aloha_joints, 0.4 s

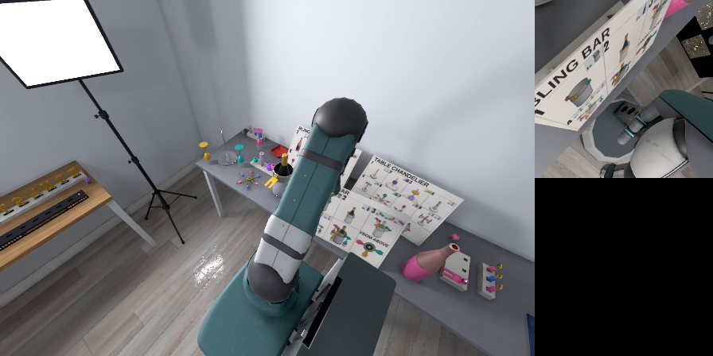R joints 84 37 103 54 92, 141 -445 297, 58 24 -78, -81 9 -58, 18, tips 15 24 125, 15 70 126, 6 43 74. Torso joints 804. Base. Head -52 49. Camera -13 112 993, 41 -52 -75, -78 -62 0
[1.462, 0.648, 1.792, 0.947, 1.611, 0.18, 0.015, 0.024, 0.125, 0.015, 0.070, 0.126, 0.006, 0.043, 0.074, 0.804, 0.000, 0.000, 0.000, -0.900, 0.850]

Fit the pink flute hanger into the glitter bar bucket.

[1.460, 0.649, 1.791, 0.948, 1.612, 0.18, 0.015, 0.024, 0.125, 0.015, 0.070, 0.126, 0.006, 0.044, 0.074, 0.804, -0.069, -0.003, 0.090, -0.899, 0.849]
